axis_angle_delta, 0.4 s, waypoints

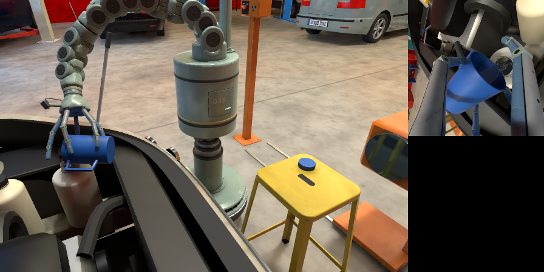R 189 -583 794, 68 -12 -72, -58 51 -64, 115, tips 0 -45 198, 95 -31 192, 34 47 199, -52 71 194, -79 -26 194. Camera 1030 -540 1271, -77 39 -51, 46 89 -2

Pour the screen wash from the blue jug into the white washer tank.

position: -0.1 -0.2 0.2; rotation: 0.84 -0.54 -0.01 1.3; gripper: 10.1; thumb: 0.0 2.3 -0.4; index: 0.0 0.0 0.0; middle: -1.1 -1.5 -0.1; ring: 1.1 -1.5 0.3; little: 0.6 0.5 0.1
